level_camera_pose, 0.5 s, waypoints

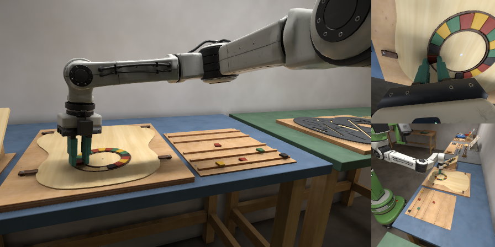R -272 268 572, -7 99 -7, 74 10 67, 22. Base. Camera 295, 1 27 96, 100 -4 0
R432567393493599493574510567022 B500500500

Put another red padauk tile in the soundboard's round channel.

R432568394495600496577506564013
